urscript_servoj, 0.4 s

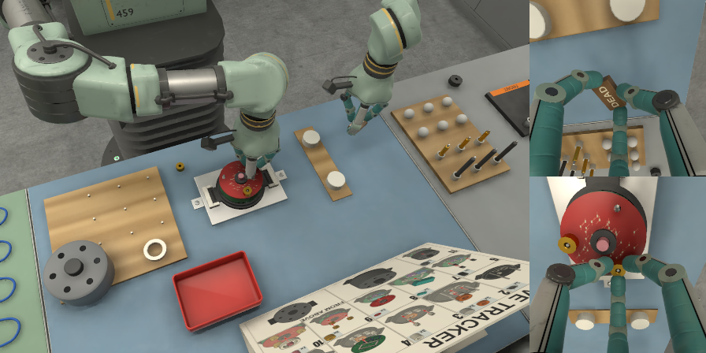R joints 98 -3 -97 81 -112 101 82, 473 103 61, 0 0 -100, -85 52 0, 13, tips 0 -14 146, 13 7 146, -13 8 146. L joints 100 63 -95 108 -122 112 -151, 454 357 80, 0 0 -100, -94 -35 -1, 27, tips 0 7 146, 26 -12 148, -26 -11 148. Torso joints 252. Base. Camera 845 -93 721, -44 27 -86, 40 91 8
servoj([1.7134, -0.0444, -1.6984, 1.4053, -1.9538, 1.7553, 1.4365]) # right
rq_move(231) # right
set_thumb([0.000, -0.014, 0.146]) # right
set_index([0.013, 0.007, 0.146]) # right
set_middle([-0.013, 0.008, 0.146]) # right
servoj([1.7413, 1.0997, -1.6586, 1.8869, -2.1285, 1.9598, -2.6387]) # left
rq_move(207) # left
set_thumb([0.000, 0.007, 0.146]) # left
set_index([0.026, -0.012, 0.148]) # left
set_middle([-0.026, -0.011, 0.148]) # left
set_torso([0.252])
set_base([0.000, 0.000, 0.0000])

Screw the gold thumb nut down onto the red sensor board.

servoj([1.7293, -0.0471, -1.7003, 1.3995, -1.9370, 1.7594, 1.3630]) # right
rq_move(228) # right
set_thumb([0.000, -0.016, 0.146]) # right
set_index([0.015, 0.007, 0.146]) # right
set_middle([-0.014, 0.008, 0.146]) # right
rq_move(235) # left
set_thumb([0.001, 0.005, 0.145]) # left
set_index([0.005, -0.007, 0.141]) # left
set_middle([-0.005, -0.006, 0.140]) # left
set_base([0.000, 0.000, -0.0001])
